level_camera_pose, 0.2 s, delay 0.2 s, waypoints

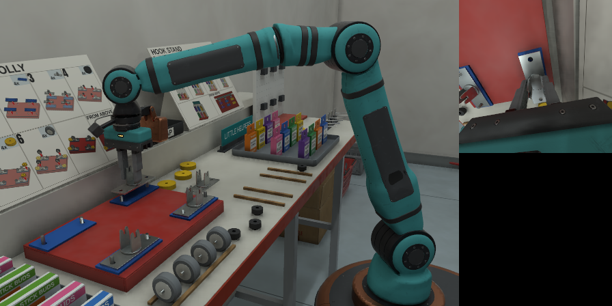R -249 360 981, 0 100 0, -89 0 45, 29. Base. Camera 447, -1 30 95, 100 2 0
R438590495500600500411500545029 B500500500

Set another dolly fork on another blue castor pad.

R438596495501600500411501546017
